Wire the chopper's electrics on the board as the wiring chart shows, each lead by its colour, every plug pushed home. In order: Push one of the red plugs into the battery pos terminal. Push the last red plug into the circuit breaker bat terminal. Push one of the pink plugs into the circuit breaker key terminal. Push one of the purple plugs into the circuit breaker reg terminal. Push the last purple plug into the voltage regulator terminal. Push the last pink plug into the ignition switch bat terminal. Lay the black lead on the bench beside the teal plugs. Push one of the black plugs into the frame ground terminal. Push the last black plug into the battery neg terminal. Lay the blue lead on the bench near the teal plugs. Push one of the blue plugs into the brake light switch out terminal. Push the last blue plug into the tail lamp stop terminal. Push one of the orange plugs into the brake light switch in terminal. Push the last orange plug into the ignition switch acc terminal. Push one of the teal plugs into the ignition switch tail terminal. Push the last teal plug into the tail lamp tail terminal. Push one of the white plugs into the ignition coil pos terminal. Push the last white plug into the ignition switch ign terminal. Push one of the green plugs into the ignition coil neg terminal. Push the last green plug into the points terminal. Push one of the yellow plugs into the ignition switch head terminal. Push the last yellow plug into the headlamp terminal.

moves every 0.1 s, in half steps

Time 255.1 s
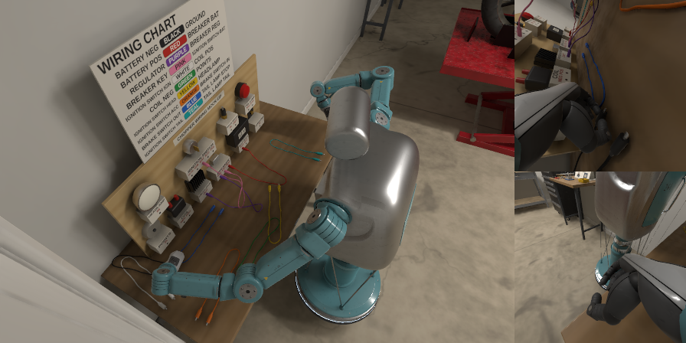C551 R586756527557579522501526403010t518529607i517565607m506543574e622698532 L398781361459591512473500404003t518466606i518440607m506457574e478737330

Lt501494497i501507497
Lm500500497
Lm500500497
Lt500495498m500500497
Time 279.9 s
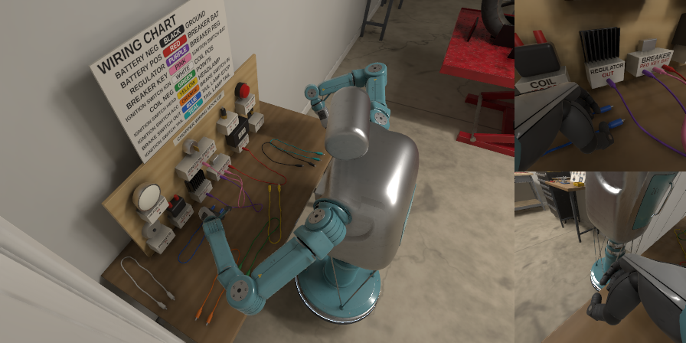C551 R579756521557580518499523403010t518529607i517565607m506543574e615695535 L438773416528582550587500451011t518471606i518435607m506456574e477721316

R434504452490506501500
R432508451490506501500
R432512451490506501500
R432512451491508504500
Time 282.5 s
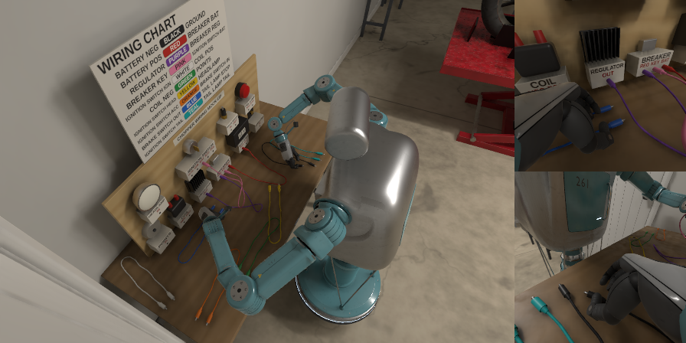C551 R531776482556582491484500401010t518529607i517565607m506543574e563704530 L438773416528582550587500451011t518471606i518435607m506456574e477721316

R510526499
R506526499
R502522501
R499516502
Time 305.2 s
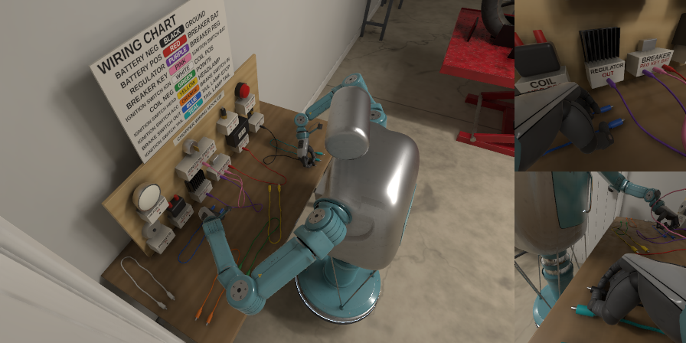C551 R548780484548582469445501416002t520534606i518557609m506545563e596708536 L438773416528582550587500451011t518471606i518435607m506456574e478721316

R500482500
R500480500t499505497i501494497
R500482500t500503498i501496498
R500488500m500500501
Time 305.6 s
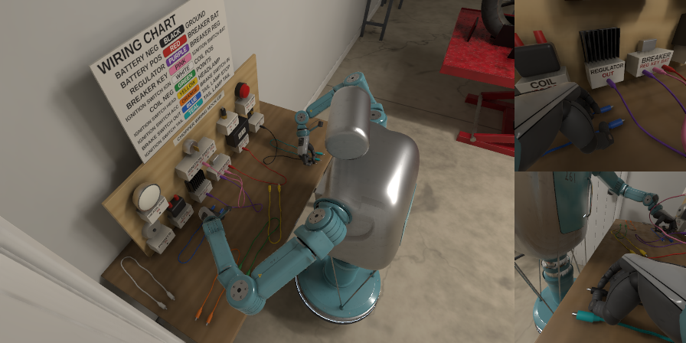C551 R548776484548582469445500417002t519534606i518557609m506545563e597707537 L438773416528582550587500451011t518471606i518435607m506456574e478721316

Rm500499502
hold
hold
R494496499496504502500
R486492496493510503500
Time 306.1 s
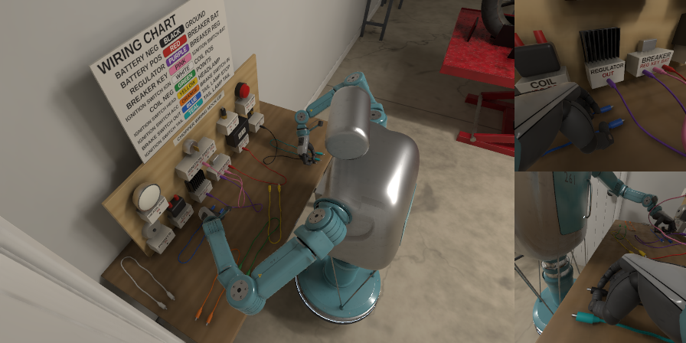C551 R547775483547582467444499417002t519534606i519557609m506544565e598706537 L438773416528582550587500451011t518471606i518435607m506456574e478721316

R480488495491516506500
R475484494488520509500
R472482492485524512500
R469482490484528511500
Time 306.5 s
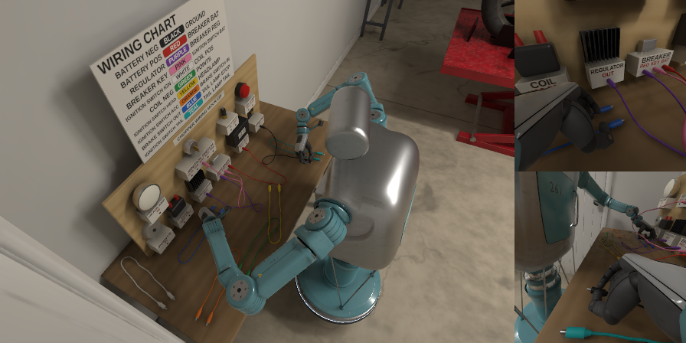C551 R542772482537581455433489426002t519534606i519557609m506544565e601707536 L438773416528582550587500451011t518471606i518435607m506456574e478721316

R467482489484528511500
R464482489484528511500t501504498
R463482491483528513500
R464482494483528513500t500503498
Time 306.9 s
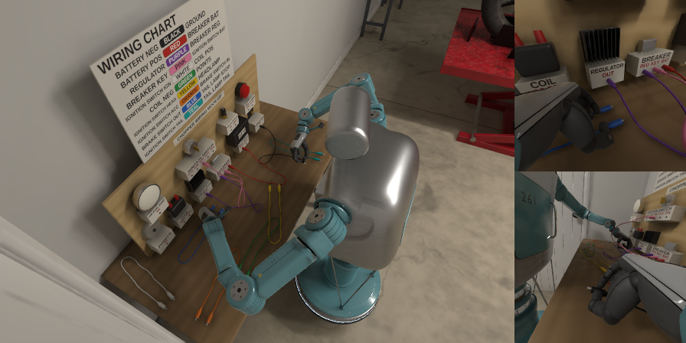C551 R534768479519577439421475443002t519534606i519557609m506544565e604708536 L438773416528582550587500451011t518471606i518435607m506456574e478721316

R466484493483528513500t500504498
R468486492483528513500
R468486494484528511500
R466486498484528511500
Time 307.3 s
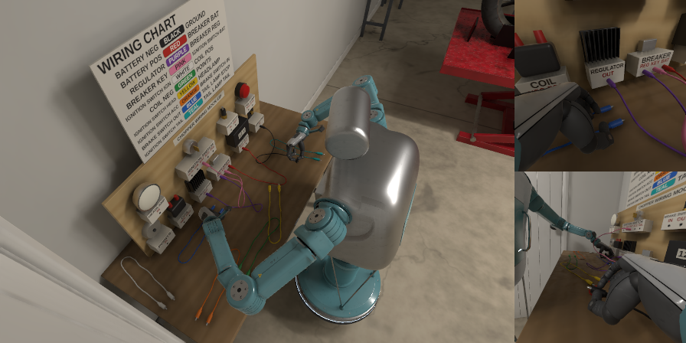C551 R526764477499570428415462464002t520534606i519557609m506544565e607710535 L438773416528582550587500451011t518471606i518435607m506456574e478721316

R467486496481528507500
R465488495480528502500
R464488494477528500500
R463488491477528500500
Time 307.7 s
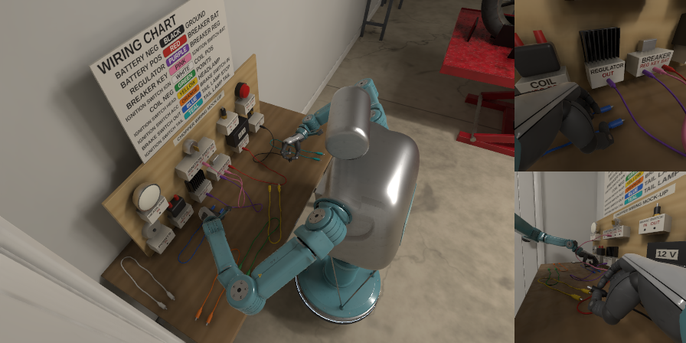C551 R518761476482558421411456488002t520534606i519557609m506544565e608714534 L438773416528582550587500451011t518471606i518435607m506456574e478721316

R465486492479526499500
R464486494479526499500
R463488496478528501500
R463492498477528500500
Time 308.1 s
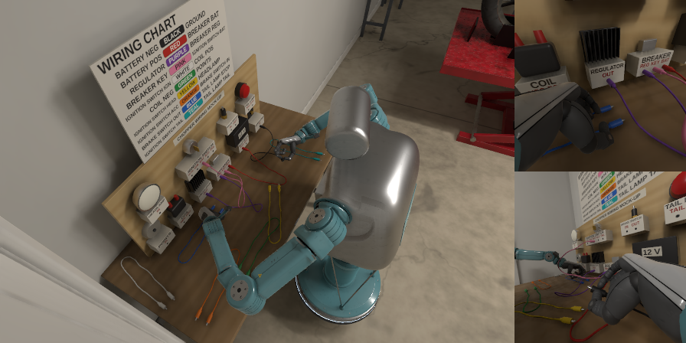C551 R509758474467546418411457513001t520534606i519557609m506544565e609721532 L438773416528582550587500451011t518471606i518435607m506456574e478721316

R466492502478526498500i501495498
R467492503479526499500i500496498m500501499
R468494506478528501500t500505498i500495498
R470498510478528498500i501495497
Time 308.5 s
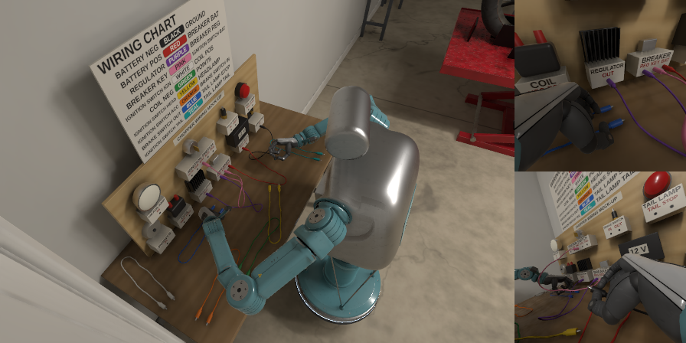C551 R501755475451533419415462536002t520534606i518557609m506545564e611733527 L438773416528582550587500451011t518471606i518435607m506456574e478721316

R471500517477526495500t501506497i501494497m500500499
R471502520478526493500t501507496i501493496
R470504521478526491500t501506497i501494497
R471504524478524491500t500507496i501494496e504580425
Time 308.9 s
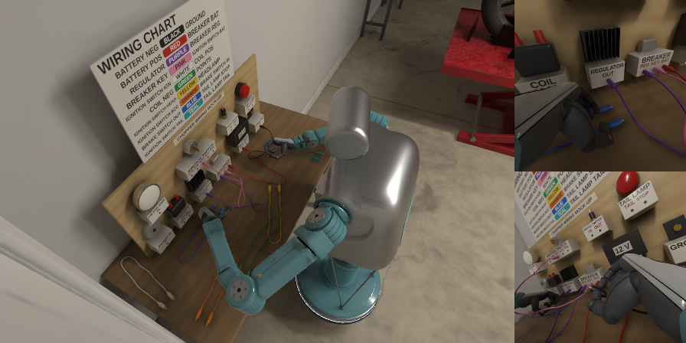C551 R495755479438523425422474557002t520534606i518556609m506545563e613748515 L438773416528582550587500451011t518471606i518435607m506456574e478721316

R470504526478524491500t500508496i501493496
R471504527476524490500t500506497i501494497
R472502525477524488500i501495497
R474504524479524489500t500505498
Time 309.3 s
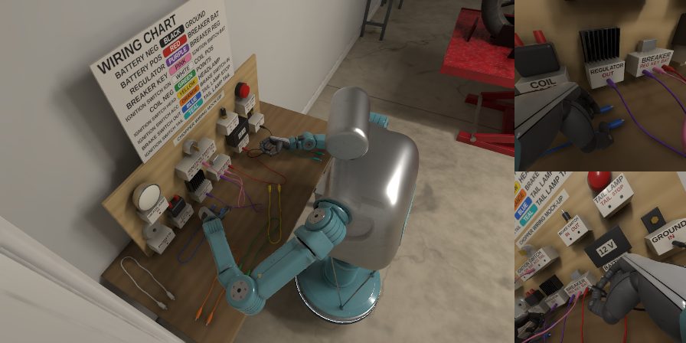C551 R488756485428516433431491572002t520534606i518556609m506545563e611763498 L438773416528582550587500451011t518471606i518435607m506456574e477721316

R476504523478524491500
R479504522476524490500
R482506517477524488500t500506497
R487506513478522486500t500507497i501494497e467518435
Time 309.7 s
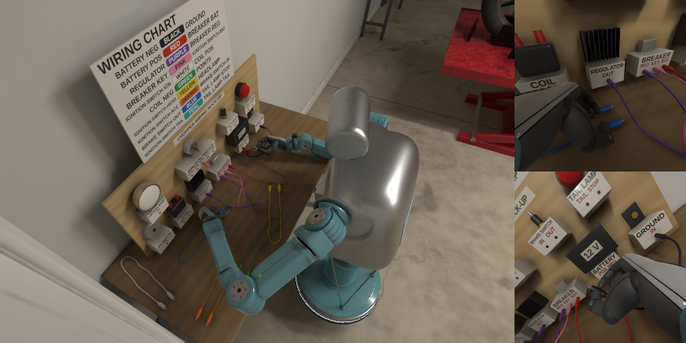C551 R483757490418511444444509583002t520534606i518556609m506545563e604771479 L438773416528582550587500451011t518471606i518435607m506456574e477721316

R493506512477520484500t500506497i501495497e473510460
R495504511479518480500t500505498e475506475
R498506511478516479500t499503498i501497498e475504484
R499504509478516479500m500500501e478502493
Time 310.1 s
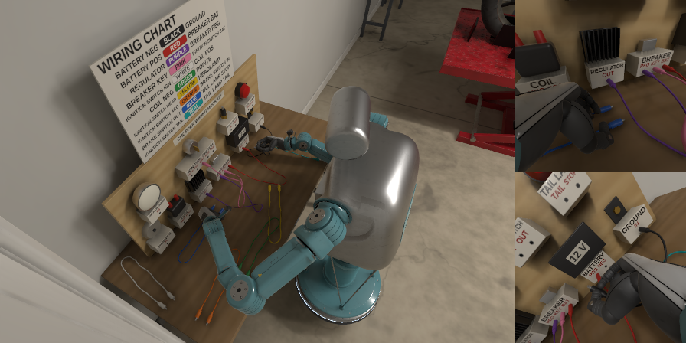C551 R482758493413514453458530586002t520534606i519556609m506545563e599773473 L438773416528582550587500451011t518471606i518435607m506456574e477721316

R504506509478516479500e480500502
R505506508479516480500m500499502e480500509
R505506508479516480500e479498515
R504506509478516479500e477496521
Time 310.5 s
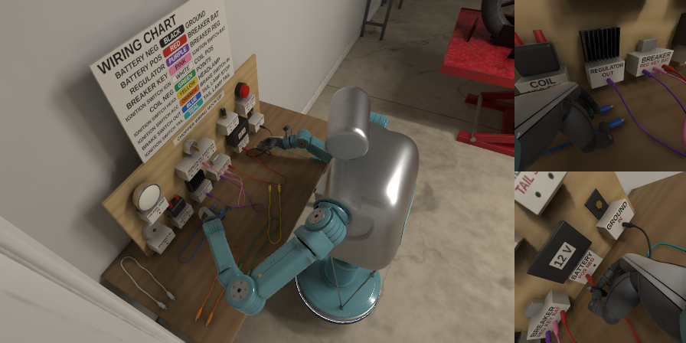C551 R483760495410520461475549584001t520534606i519556609m506544565e594773474 L438773416528582550587500451011t518471606i518435607m506456574e477721316

R504506509478516479500e474492526
R503508511478516479500e474492531
R501508510478516479500e472490534
R501508510479514477500e469488535
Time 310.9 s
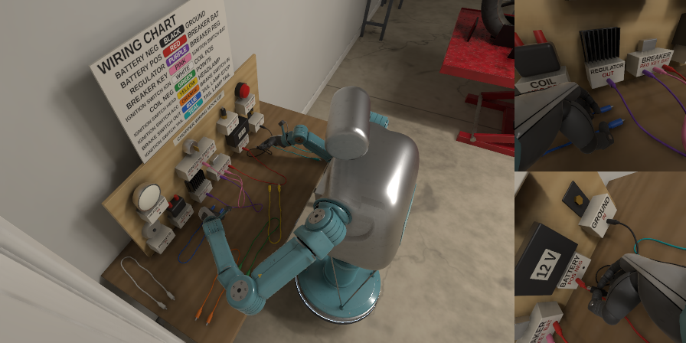C551 R484761497409527467491563577001t520534606i519556608m506544565e589771480 L438773416528582550587500451011t518471606i518435607m506456574e477721316

R500508512479514477500i500496498e467486534
R500508512478516479500e464486524
R496508510478516479500e460486522
R495508508478516479500e458482526
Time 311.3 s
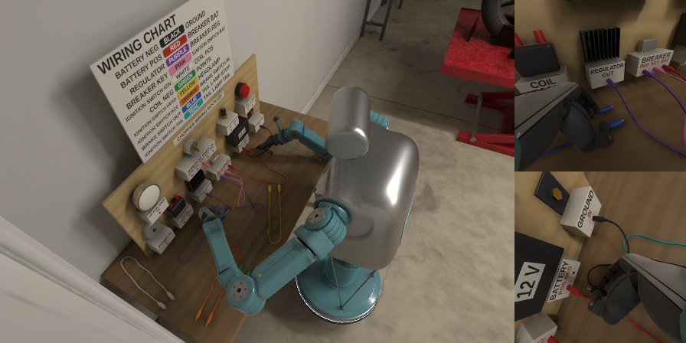C551 R483764500411537473512576564001t519534606i518556608m506544565e582768486 L438773416528582550587500451011t518471606i518435607m506456574e477721316

R491508511478516479500
R488508511479514480500e457480520
R479508515484512483500e460476530
R470508521489508488500
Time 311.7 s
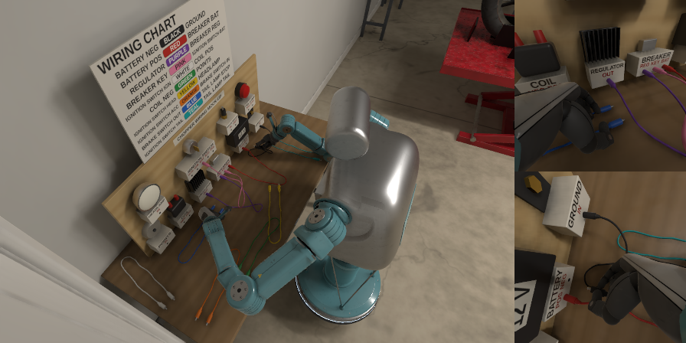C551 R481766502414545476528581552001t519534606i518556608m506544565e573764491 L438773416528582550587500451011t518471606i518435607m506456574e477721316

R465506518494504494500
R469504516
R482502510500500500500
R494500506
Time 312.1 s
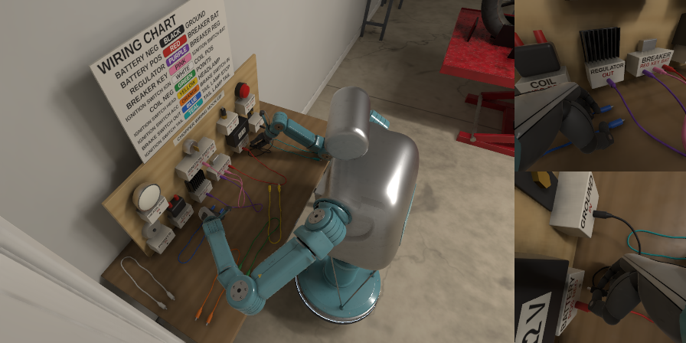C551 R475767506415547476533582548001t519534606i518556608m506544565e567761492 L438773416528582550587500451011t518471606i518435607m506456574e477721316

hold
hold
R496500502502500501500t501504498
R495500504502498504500m500501499
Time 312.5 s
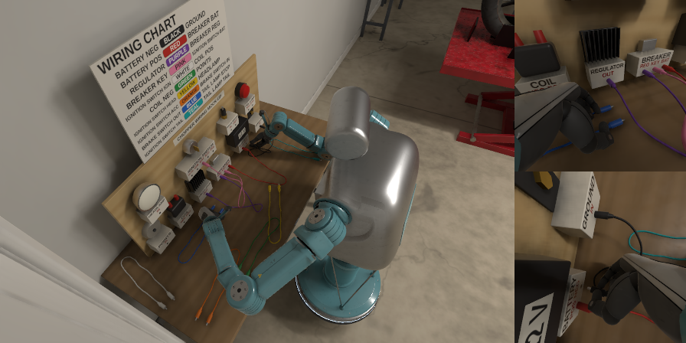C551 R474767506415547476532582548001t520534606i518556608m506544565e567761492 L438773416528582550587500451011t518471606i518435607m506456574e477721316

R494500506503498507500t501505498i501495498m500501498
R494500506t500505498
R494500506502498504500
R494500506504498505500
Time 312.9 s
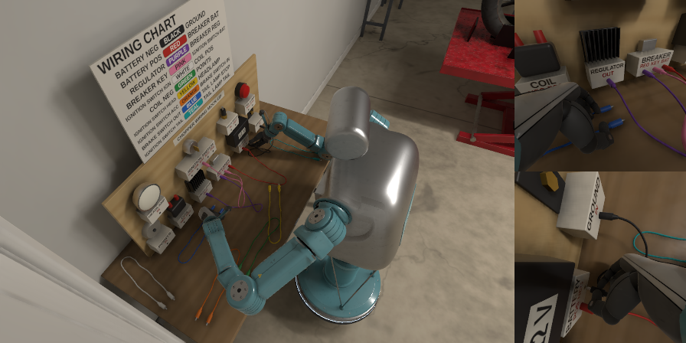C551 R473767508414544476528582550001t520534606i519556609m506545563e568761493 L438773416528582550587500451011t518471606i518435607m506456574e477721316

R494502506
R494500506
R492498505
R491500504e497494508
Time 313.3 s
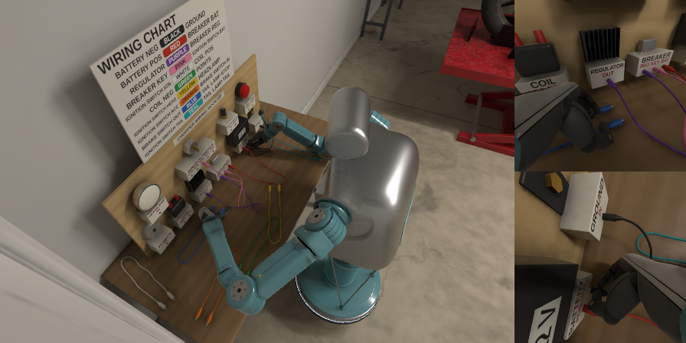C551 R472767509413544476527582551001t519534606i519556609m506545563e568761493 L438773416528582550587500451011t518471606i518435607m506456574e477721316

hold
Rt501506497i501494497
Rt502508497i501493496
Rt502509496i502492495
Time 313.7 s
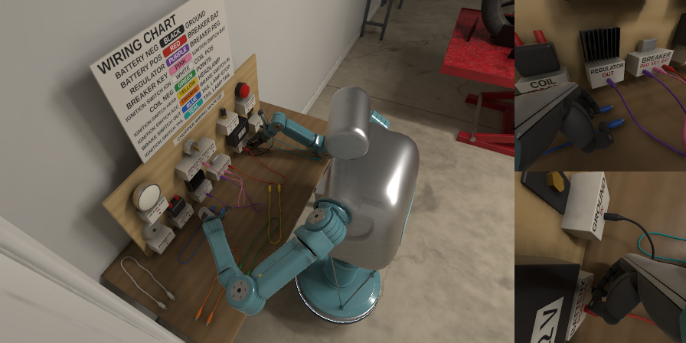C551 R471767509413544476527582551001t519534606i518556609m506545563e568761494 L438773416528582550587500451011t518471606i518435607m506456574e477721316

Rt501505498i501495497
Rt501506497i501494497
Rt501508496i501492495
R496500502t502513493i503488492m500500501
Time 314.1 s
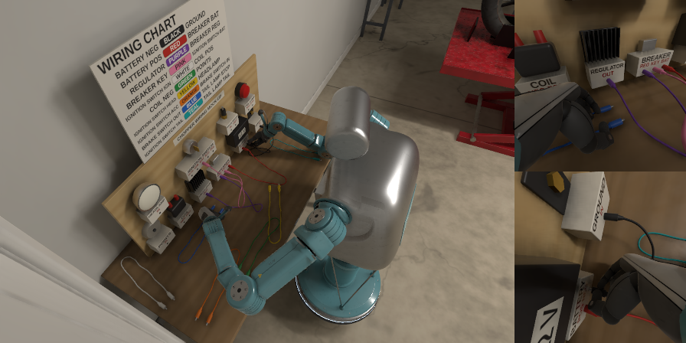C551 R471767509413544476527582551001t520534606i519556609m506545563e568761494 L438773416528582550587500451011t518471606i518435607m506456574e477721316

R493500503t503518489i504483488
R490502505t503520488i505481487
R489502507t503521487i505480486m500500499
R488502509
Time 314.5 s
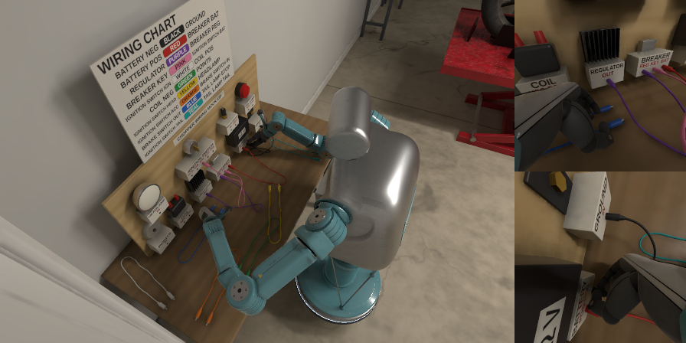C551 R470767509413544476527582551001t520535606i518556609m506545563e567760494 L438773416528582550587500451011t518471606i518435607m506456574e477721316

R485500509
R485500509
R486502508
hold
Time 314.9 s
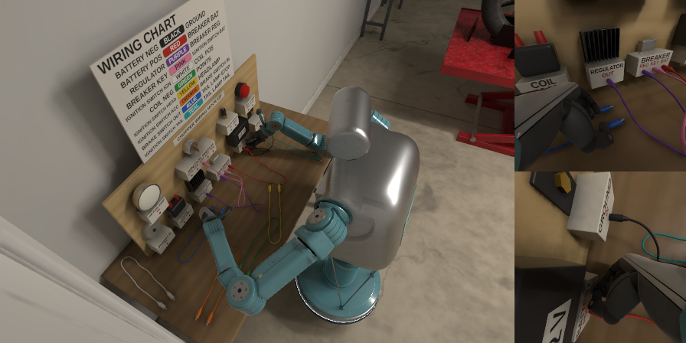C551 R469766510413544476527582551001t520534606i518556609m506545563e566759494 L438773416528582550587500451011t518471606i518435607m506456574e477721316

hold
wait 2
R493502503t503520488i505482487
R497502501t503517490i504484489
R501500498t502515492i503486491
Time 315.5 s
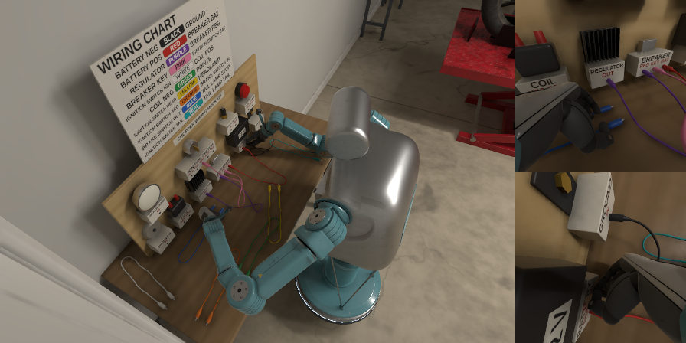C551 R469766510413544476527582551001t520534606i518556609m506545563e566759494 L438773416528582550587500451011t518471606i518435607m506456574e477721316

R505500496t502514492i503488492
Rt502512493i503489493
Rt501510494i502490494
Rt500509495i500491494
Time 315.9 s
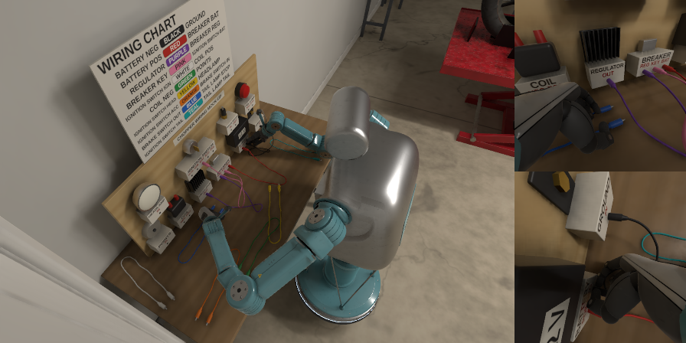C551 R469766510413544477527582551000t522536605i523554608m506545563e566760494 L438773416528582550587500451011t518471606i518435607m506456574e477721316

R501500498t500507497i498492495
Rt497504499i500495498
Rm500500501
Rt497500500i499500499m500499504
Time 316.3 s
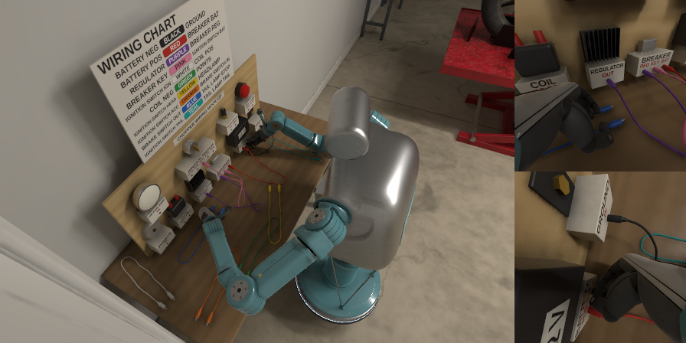C551 R470766510413544477527582551000t520540604i519551606m506545563e566760494 L438773416528582550587500451011t518471606i518435607m506456574e477721316

Rt498493502i499509501m500499508
Rt498490504i498513502m500499509
Rt498490504i498512502
Rt499494502
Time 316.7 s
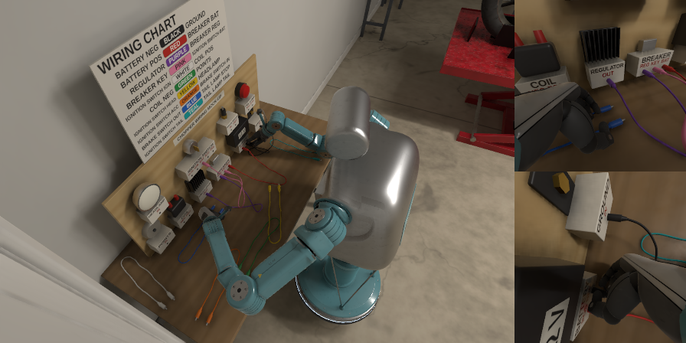C551 R470766509413544476527582551006t518531607i518563608m506543572e566760494 L438773416528582550587500451011t518471606i518435607m506456574e477721316

Rt500498500i500502500m500500502
Rt500500499
Ri500499500
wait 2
R499502497
R497502493
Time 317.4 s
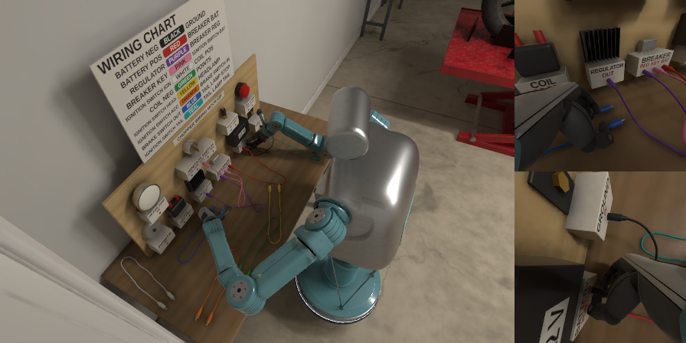C551 R469767509413544476527582551009t518530606i518564608m506543574e566760494 L438773416528582550587500451011t518471606i518435607m506456574e477721316

R495502492
R496502495
hold
R498502499
